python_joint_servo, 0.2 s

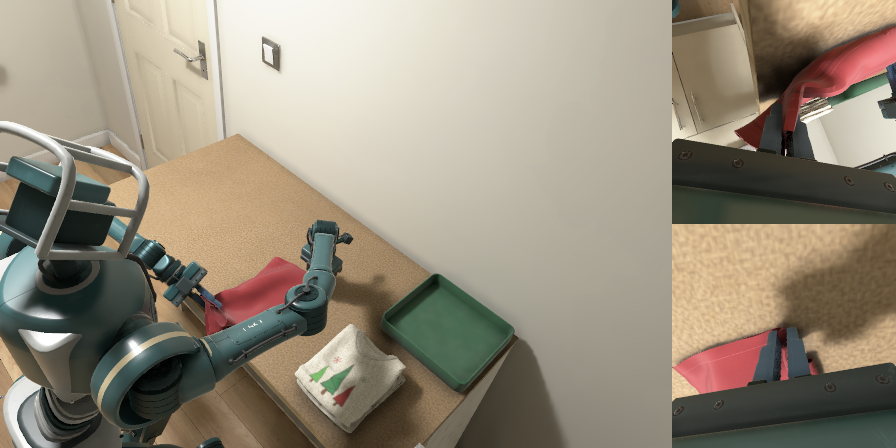R joints 85 10 -100 52 -86 73 35, 602 -68 14, 6 8 -100, 11 -99 -7, 9. L joints 45 56 -82 139 -152 35 169, 316 20 48, 34 -77 -54, 85 0 53, 7. Torso joints 336. Base. Camera -94 -702 1097, 56 48 -67, 71 -70 9
right.servo_j([1.482, 0.177, -1.745, 0.900, -1.500, 1.277, 0.611])
right.gripper.move(0.009)
left.servo_j([0.780, 0.975, -1.431, 2.425, -2.651, 0.610, 2.947])
left.gripper.move(0.007)
torso.move(0.336)
base.move(0.000, 0.000, 0.000)

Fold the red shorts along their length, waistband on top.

right.servo_j([1.479, 0.170, -1.746, 0.894, -1.501, 1.275, 0.612])
right.gripper.move(0.000)
left.servo_j([0.781, 0.975, -1.431, 2.425, -2.649, 0.608, 2.946])
